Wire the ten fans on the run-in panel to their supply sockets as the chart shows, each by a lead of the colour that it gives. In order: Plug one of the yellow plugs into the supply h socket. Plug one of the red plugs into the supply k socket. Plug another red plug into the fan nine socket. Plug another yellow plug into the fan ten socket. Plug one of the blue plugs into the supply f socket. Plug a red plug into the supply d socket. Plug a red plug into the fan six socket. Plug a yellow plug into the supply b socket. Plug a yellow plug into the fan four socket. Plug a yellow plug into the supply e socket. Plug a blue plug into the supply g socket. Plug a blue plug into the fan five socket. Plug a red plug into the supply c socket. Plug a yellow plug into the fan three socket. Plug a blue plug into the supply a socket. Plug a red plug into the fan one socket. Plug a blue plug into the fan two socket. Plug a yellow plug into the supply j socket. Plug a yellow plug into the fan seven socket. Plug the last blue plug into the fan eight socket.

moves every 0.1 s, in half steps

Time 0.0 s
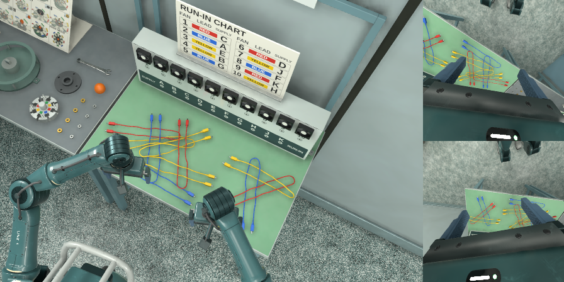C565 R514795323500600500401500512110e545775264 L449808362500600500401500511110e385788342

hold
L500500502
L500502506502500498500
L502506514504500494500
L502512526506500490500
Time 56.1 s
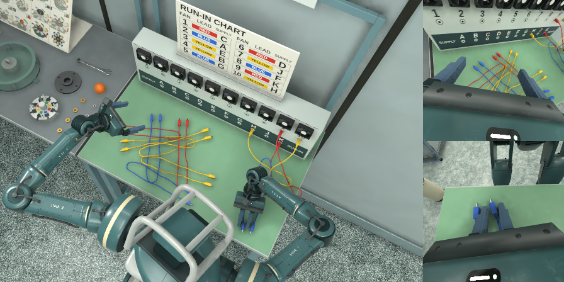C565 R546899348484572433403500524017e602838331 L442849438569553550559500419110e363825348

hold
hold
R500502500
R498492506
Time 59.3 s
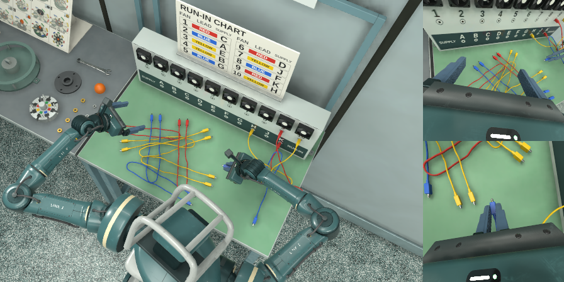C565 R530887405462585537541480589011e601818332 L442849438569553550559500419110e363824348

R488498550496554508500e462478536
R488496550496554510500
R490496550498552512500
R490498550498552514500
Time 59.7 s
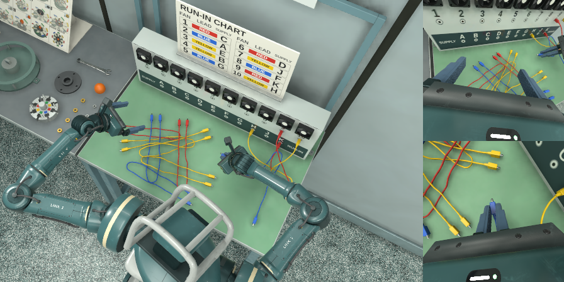C565 R527887417474583549577487563011e593815339 L442849438569553550559500419110e363825348

R492500550500552516500
R492500550502552518500
R494500550504550518500
R494498550506550518500e466510526
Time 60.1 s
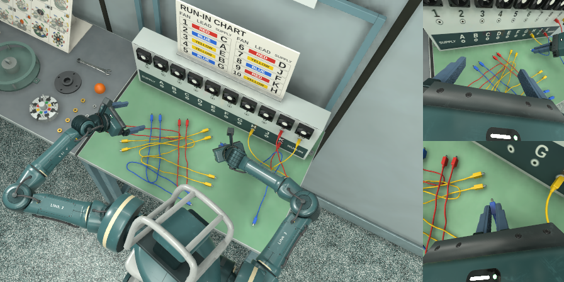C565 R525887426482581557594497534011e586818345 L442849438569553550559500419110e363825348

R494498548508550518500
R496498548508550516500
R498498548510550516500
R498498546512552514500
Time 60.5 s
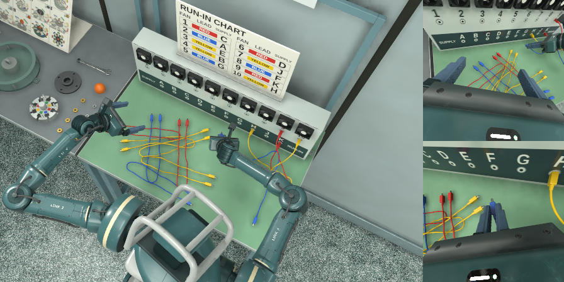C565 R525886438498575567599509493011e578822351 L442849438569553550559500419110e363825348

R498500546512552512500
R500502548510550510500
R504504552508544508500
R508508552506534504500
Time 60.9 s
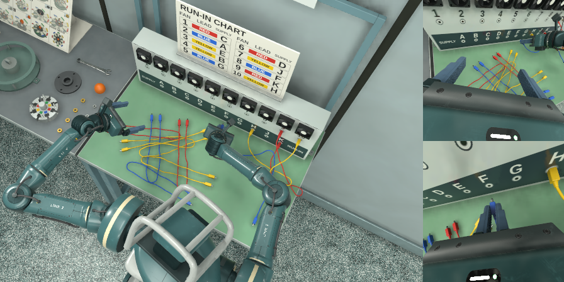C565 R525887449516571569590517461011e566828357 L442849438569553550559500419110e363825348

R508508542504520502500
R508506530502508500500
R506502514
hold
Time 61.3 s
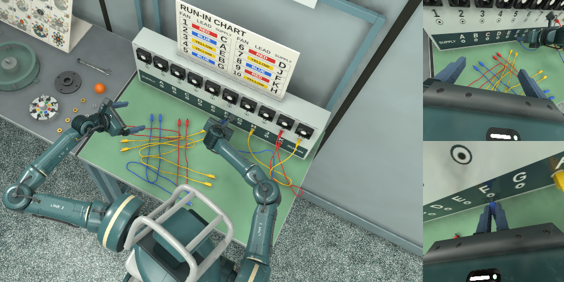C565 R526888454521570569588518455011e559831359 L442849438569553550559500419110e363825348

R500500500
hold
hold
R500502504
R500502508
